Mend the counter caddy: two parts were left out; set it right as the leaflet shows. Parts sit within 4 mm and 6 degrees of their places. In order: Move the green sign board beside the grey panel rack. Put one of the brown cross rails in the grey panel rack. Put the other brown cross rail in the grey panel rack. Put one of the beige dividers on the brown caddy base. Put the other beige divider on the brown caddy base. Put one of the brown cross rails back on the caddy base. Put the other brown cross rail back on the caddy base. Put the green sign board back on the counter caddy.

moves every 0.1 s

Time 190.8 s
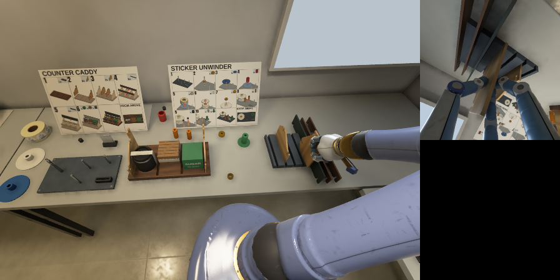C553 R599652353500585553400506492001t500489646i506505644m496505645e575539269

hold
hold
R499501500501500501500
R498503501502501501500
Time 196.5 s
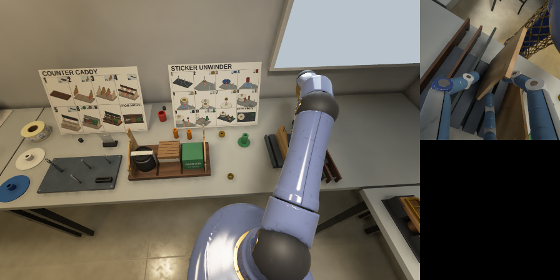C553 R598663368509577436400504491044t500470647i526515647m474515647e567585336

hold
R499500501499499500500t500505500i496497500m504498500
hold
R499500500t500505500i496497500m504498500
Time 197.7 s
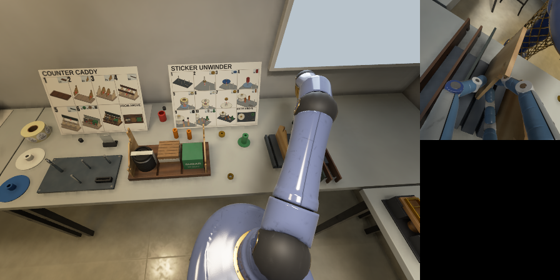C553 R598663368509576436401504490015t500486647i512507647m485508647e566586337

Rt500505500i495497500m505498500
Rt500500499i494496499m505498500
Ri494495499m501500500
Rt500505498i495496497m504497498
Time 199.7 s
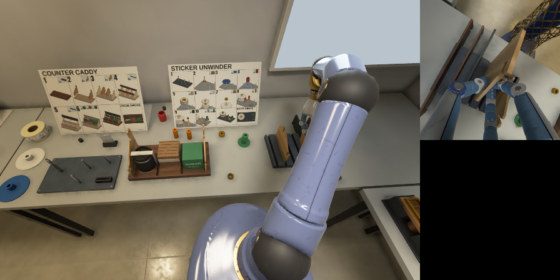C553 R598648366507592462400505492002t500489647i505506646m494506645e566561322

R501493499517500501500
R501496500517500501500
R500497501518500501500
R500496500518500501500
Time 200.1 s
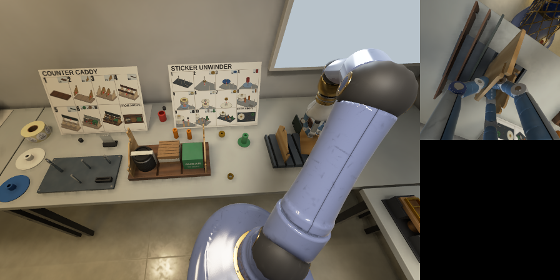C553 R598647367506599488400505493002t500489647i505506646m494506645e565550310

R500497500517500501500
R500497501517500501500
R500497501518500501500
R500498500518500501500
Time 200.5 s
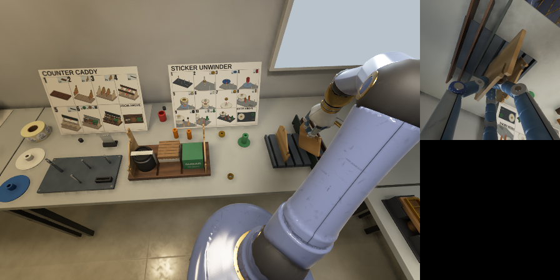C553 R598646369505599514400505495002t500489647i505506646m494506645e564542298

R500500500517500501500
R500505500517499501500
R501509500518499501500
R501512500518500502500
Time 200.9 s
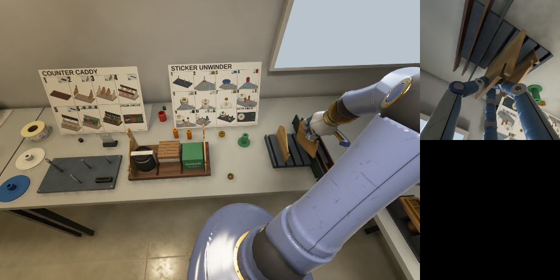C553 R598648369503593537400505495002t500489647i505506646m494506645e566539289

R501513499518500501500
R501515499517500501500
R502514499517500501500
R502511500516500501500
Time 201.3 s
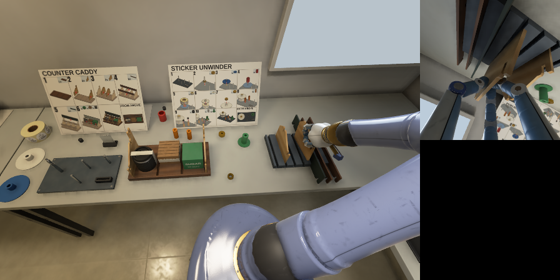C553 R599654369502579561400505497002t500489647i505506646m494506645e582544278

R501508500515500501500
R500506501512499501500e538530472
R501504501508499501500e523521483
R499503501504500501500
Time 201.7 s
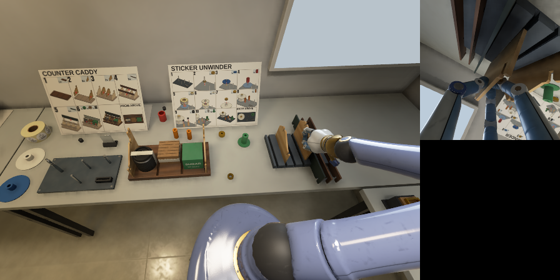C553 R599656370501570572400504497002t500489647i504506646m494506645e598556266

hold
R500500500501500500500
hold
hold
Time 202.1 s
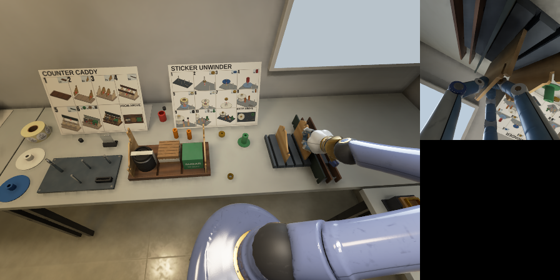C553 R599657370501569573400504498002t500489647i504506646m494506645e599557265

R498500500501499500500
R497501500502499500500
R498503500
R499504500501499500500
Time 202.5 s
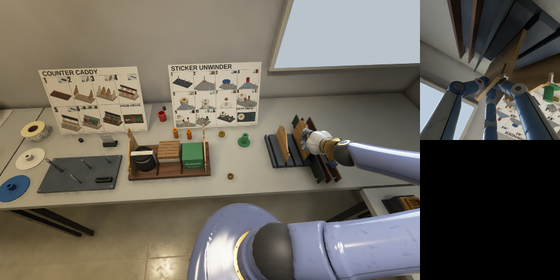C553 R598657370501567574400504497002t500489647i504506646m494506645e601559264

R499506500e504504502
R500507500e502503504
R499509500e503505504
R500510499i481485484e505506504
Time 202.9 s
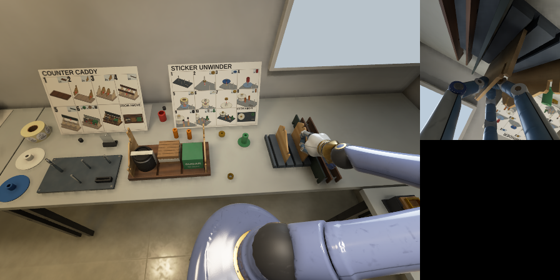C553 R598660370500567574400504496002t500489647i504506646m494506645e603561266

R500511500e506507505
R500511500
R500506500
hold
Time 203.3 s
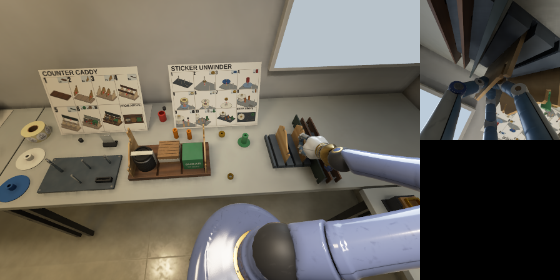C553 R598665370500567574400504496002t500489647i504506646m494506645e605564267

hold
Rt500510495i490492493m509494494
R500499500t500501500i499500500m501500500
R500498500t500499500i501500500m499500500
Rt500499500i501500500m499500500
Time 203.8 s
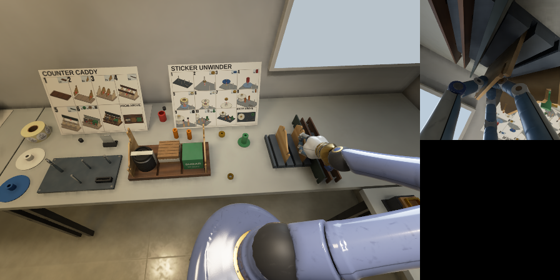C553 R598664370500567574400504496005t500488648i506507647m492507646e605564267

R500498500t500498499i502500499m498500499
R500498500t500498499i502501499m498501499
R499496500497500500500t500492499i511505499m492504500
R499493501494500500500t500491499i513505500m490505501
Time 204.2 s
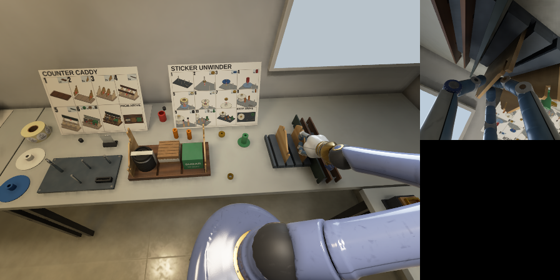C553 R597663370500569572400504496017t500482646i512509645m487509645e603562268

R499490501490500500500t500493500i510503501m492503502
R500487501486500500500m495501501
R499485502484500500500
R499483504483501500500t500502500i499499500m500499500
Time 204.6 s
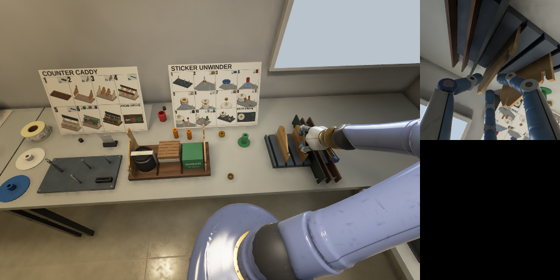C553 R597658370500583556400503495029t500477647i519511646m481511646e588548278

R499484506483501499500t500504498i495497498m505497498
R499487508482500499500t500502500i499499500m501500500
R500491509482500499500t500504499i495497498m505497498
R501493511482500498500t500510496i488493494m512493494
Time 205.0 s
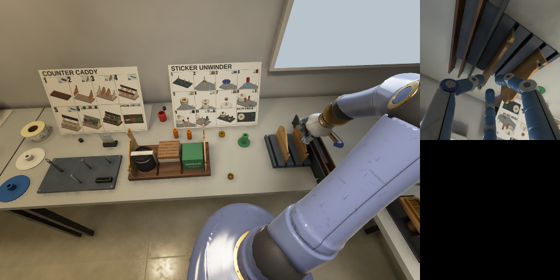C553 R597653373501594534400503495019t500481645i515509645m485508645e572543292

R501494511482500498500t500501500i498499500m501499500
R500495511482500498500t500496502i506503503m495503503
R500496510484501498500i508505504
R501497508486501498500
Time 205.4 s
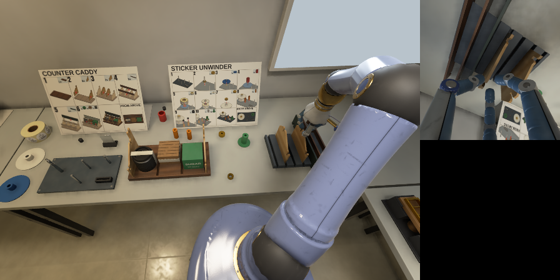C553 R597651376503599512400504495021t500481646i516509646m484509646e568547304

R501498506489500498500
R500499504493500499500
hold
R500500500
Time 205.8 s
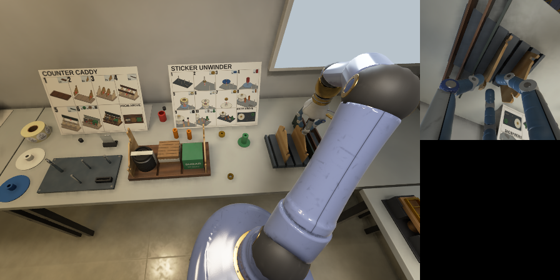C553 R598651378505600501400505494024t500480647i517510647m483510646e568551310

hold
hold
R499508500
R498515500t500503500i498498500m502499500
R499517500t500505500i496497500m504498500
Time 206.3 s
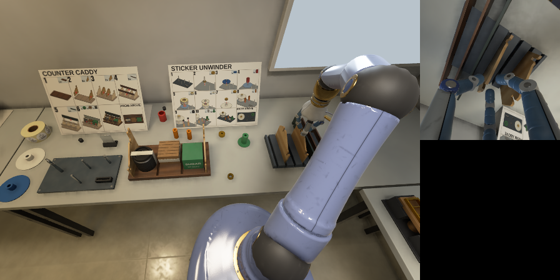C553 R597654378505600501400505494023t500480647i517510647m483510646e568552311

R499515500t500505500i496497500
R500509500t500505500i496497500m504498500
Rt500505500i495498500m504498500
Rt500505500i495498500m504498500
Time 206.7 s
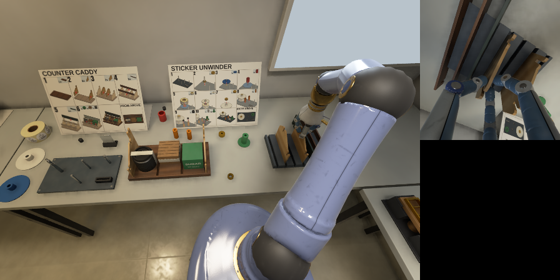C553 R597658378505600501400505494012t500487647i512507647m488507647e569554312

Rt500500499i499500500m504497500
Rt500499500m505497500
Rm505496499
Rm506496499
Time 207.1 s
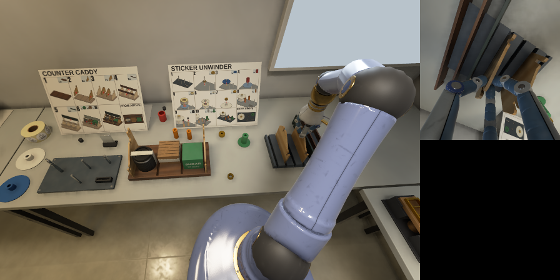C553 R597658378505600501400505494009t500486647i511507647m491506647e569554312

Rt500505498i495497498m505496497
Rt500511495i488492493m511493492
R500498500t500516491i482489487m517489486
R499492500t500517491i482489487m518488486
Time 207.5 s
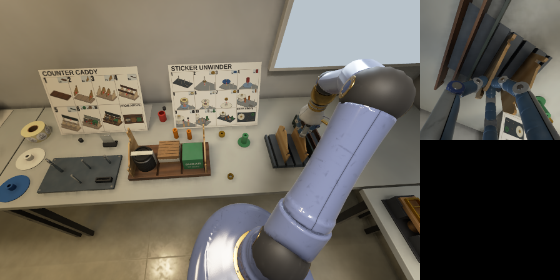C553 R597658378505600501400505494002t500487647i507505645m495504645e569553312

R499485500
R500482500
R500484500499500500500
R500491500
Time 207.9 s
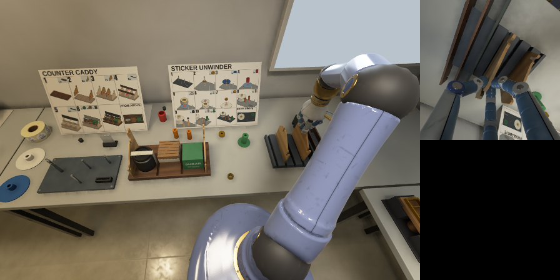C553 R597652378505600501400505494002t500488646i507505645m496504645e568551310

hold
hold
R500490499
R498479499
